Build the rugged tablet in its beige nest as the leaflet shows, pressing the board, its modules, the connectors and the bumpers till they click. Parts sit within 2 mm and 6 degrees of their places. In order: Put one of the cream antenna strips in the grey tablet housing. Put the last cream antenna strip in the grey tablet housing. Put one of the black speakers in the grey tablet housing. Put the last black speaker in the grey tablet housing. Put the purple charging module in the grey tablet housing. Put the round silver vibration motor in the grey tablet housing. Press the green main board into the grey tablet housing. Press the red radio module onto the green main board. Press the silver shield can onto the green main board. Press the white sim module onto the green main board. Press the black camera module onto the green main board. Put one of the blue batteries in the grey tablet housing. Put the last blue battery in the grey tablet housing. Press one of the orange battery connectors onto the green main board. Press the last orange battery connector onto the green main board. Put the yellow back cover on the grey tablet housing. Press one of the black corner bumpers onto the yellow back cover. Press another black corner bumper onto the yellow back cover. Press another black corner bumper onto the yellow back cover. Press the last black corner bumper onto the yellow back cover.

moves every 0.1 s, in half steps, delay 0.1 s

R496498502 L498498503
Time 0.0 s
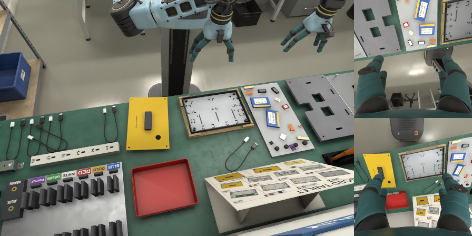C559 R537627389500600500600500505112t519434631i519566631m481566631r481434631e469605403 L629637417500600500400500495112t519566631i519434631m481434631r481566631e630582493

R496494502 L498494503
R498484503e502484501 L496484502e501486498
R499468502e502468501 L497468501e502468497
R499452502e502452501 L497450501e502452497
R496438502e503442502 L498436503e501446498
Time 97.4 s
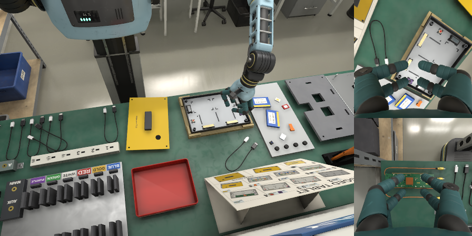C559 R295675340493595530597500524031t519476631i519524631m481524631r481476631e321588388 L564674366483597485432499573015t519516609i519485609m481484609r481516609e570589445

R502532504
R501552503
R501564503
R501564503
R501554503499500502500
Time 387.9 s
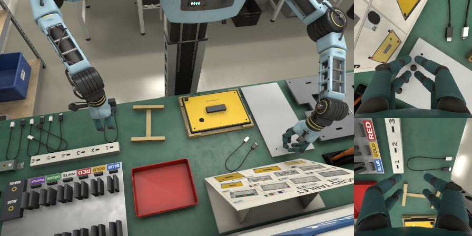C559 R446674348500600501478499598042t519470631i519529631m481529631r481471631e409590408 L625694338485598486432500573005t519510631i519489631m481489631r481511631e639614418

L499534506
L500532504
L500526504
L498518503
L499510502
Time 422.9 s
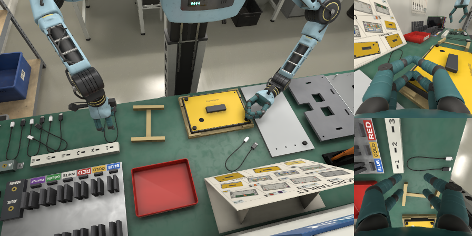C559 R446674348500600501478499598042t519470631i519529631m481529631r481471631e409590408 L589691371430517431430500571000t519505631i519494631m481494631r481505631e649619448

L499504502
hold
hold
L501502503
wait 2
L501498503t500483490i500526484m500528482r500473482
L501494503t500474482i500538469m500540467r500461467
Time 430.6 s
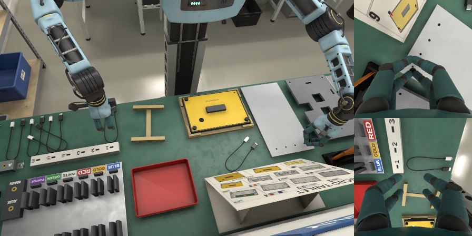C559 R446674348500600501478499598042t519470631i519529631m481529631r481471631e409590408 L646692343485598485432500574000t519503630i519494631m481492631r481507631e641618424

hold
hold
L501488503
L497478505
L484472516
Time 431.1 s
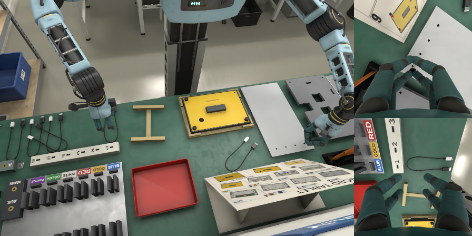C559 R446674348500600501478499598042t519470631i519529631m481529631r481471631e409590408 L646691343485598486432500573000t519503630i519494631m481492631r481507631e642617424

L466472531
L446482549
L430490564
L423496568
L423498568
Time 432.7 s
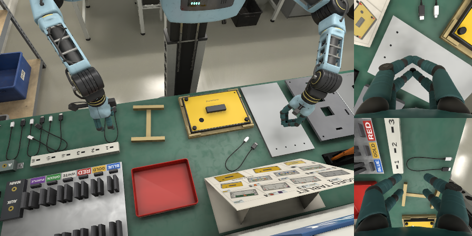C559 R445674348500600501478498598042t519470631i519529631m481529631r481471631e408590408 L624687362484598486432500574000t519503630i519494631m481492631r481507631e650614442

B466476500
B458471500
B453467500
B450464500
B449463500
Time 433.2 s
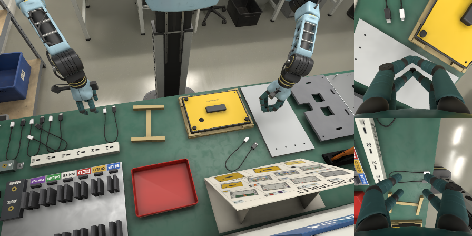C559 R425674367500600501478499598042t519470631i519529631m481529631r481471631e390590425 L604686380485598485432500574000t519503630i519494631m481492631r481507631e632614458

B450465499
B454468499
B460471500
B467477500
B476484500
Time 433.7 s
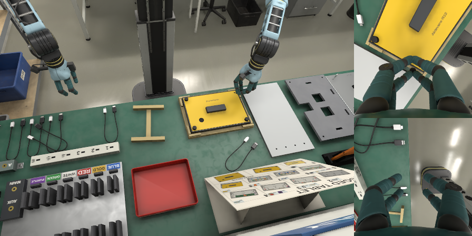C559 R401674387500600501478499598042t519470631i519529631m481529631r481471631e366590445 L580686400485598485432501574000t519503630i519494631m481492631r481507631e608614479

B487491500
hold
hold
hold
hold
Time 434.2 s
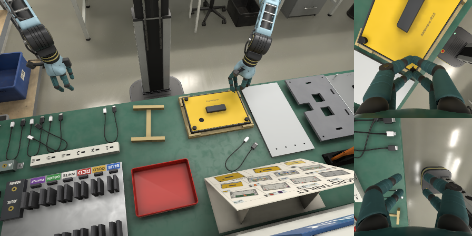C559 R398674391500600501478499598042t519470631i519529631m481529631r481471631e360590451 L577687404485598486432500574000t519503630i519494631m481492631r481507631e602614484

hold
hold
hold
hold
L504508500
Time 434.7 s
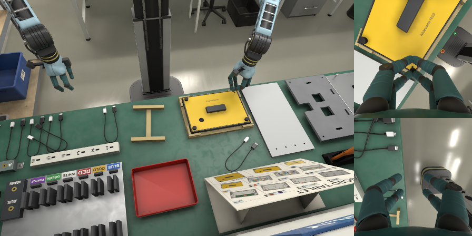C559 R397674391500600501478499598042t519470631i519529631m481529631r481471631e360590451 L576686404485598486432500574000t519503630i519494631m481492631r481507631e602614484

L505514503
L505518503
L502520504
hold
L499508502
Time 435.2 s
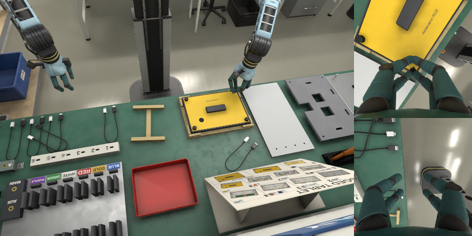C559 R397674391500600501478499598042t519470631i519529631m481529631r481471631e360590451 L577689404485598486432500574000t519503630i519494631m481492631r481507631e602615484

hold
hold
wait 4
L499502502
L498506503
L498508503
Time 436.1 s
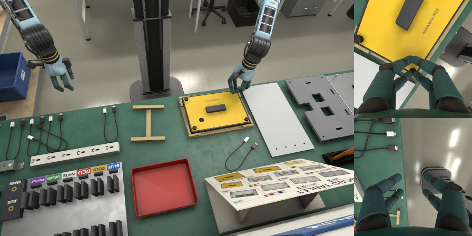C559 R397674391500600501478499598042t519470631i519529631m481529631r481471631e360590451 L577691404485598486432500574000t519503630i519494631m481492631r481507631e602615484

L500508504
L501510503
L501512503
L501514503
L499514502
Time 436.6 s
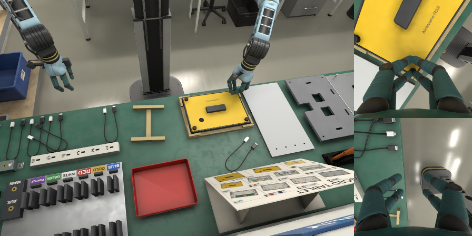C559 R397674391500600501478499598042t519470631i519529631m481529631r481471631e360590451 L577693404485598486432500574000t519503630i519494631m481492631r481507631e601616484

L499512502
L499508502
L501508503
hold
hold
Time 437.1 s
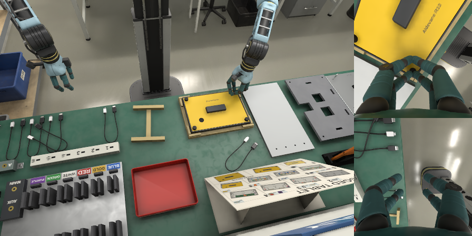C559 R397674391500600501478499598042t519470631i519529631m481529631r481471631e360590451 L577694404485598485432501574000t519503630i519494631m481492631r481507631e601617483

L501504503
L501502503t500472480m500542464r500458463
Lt500481487i500532475m500533476r500467475
Lt500499497i500509493m500510493r500490493
Lt500513501i500489500m500492500r500509500
Lt500514501i500487500m500489500r500512500
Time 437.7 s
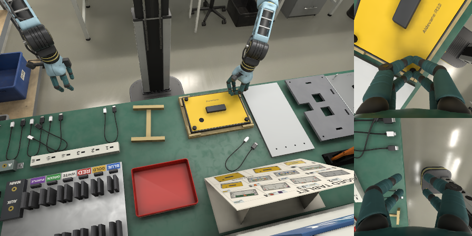C559 R397674391500600501478499598042t519470631i519529631m481529631r481471631e360590451 L577694404485598486432500574000t519506629i519495630m481492630r481507630e601617483

Lm500487501r500514501
L502498501500500500500i500493501m500488501
Lm500496501r500503501
L500496500m500501500
L499484502r500499500
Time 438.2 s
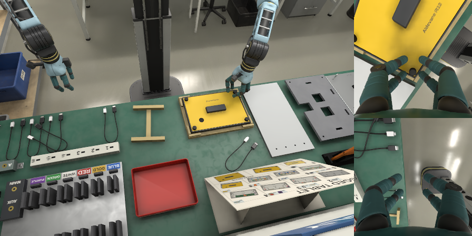C559 R398674391500600501478499598042t519470631i519529631m481529631r481471631e360590451 L577694404485598486432500574020t519519631i519482631m481479631r481520631e601617483

L502468504t500502500i500498500m500501500r500501500
L519452511
L537440519t500506500i500493500m500494500r500506500
L559424530t500511500i500488500m500489500r500511500
L575412535t500505500i500494500m500494500r500505500
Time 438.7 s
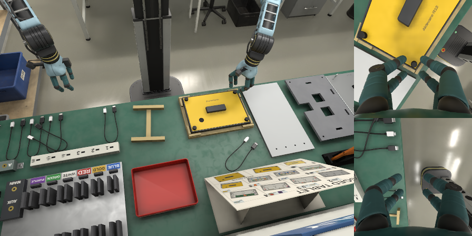C559 R397674391500600501478499598042t519470631i519529631m481529631r481471631e360590451 L581686406485598486432501574029t519523631i519478631m481478631r481523631e603613486

L580408538t500508500i500491500m500491500r500509500
L578412537i500494500
L570432534t500505500
L560454528m500497500
L540474519
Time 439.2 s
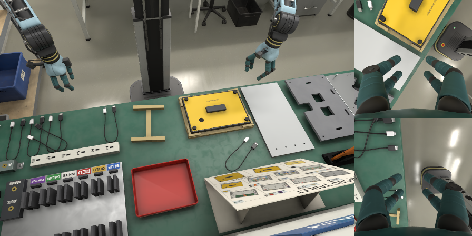C559 R398674391500600501478499598042t519470631i519529631m481529631r481471631e360590451 L596669413485598485432500574049t519533631i519468631m481468631r481533631e608601496

hold
hold
hold
hold
hold
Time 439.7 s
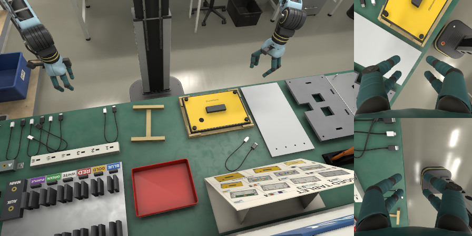C559 R398674391500600501478499598042t519470631i519529631m481529631r481471631e360590451 L600667415485598486432500574050t519533631i519467631m481467631r481533631e608599498

hold
hold
hold
hold
hold
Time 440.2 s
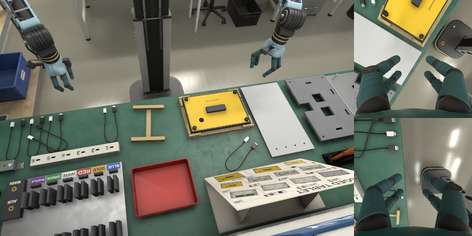C559 R398674391500600501478499598042t519470631i519529631m481529631r481471631e360590451 L600667415485598486432500574050t519533631i519467631m481467631r481533631e608599498

done
